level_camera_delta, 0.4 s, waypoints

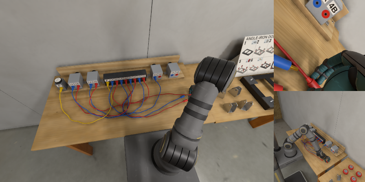R 380 689 456, 11 99 2, 3 -2 100, 15, tips 13 25 105, 20 52 105, 6 53 105. Base. Head -9 55. Camera 1552, 0 82 58, 100 0 0

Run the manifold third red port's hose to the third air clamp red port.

R499489500500495500485t501505499i499496499m500497500 B500500500 E500500
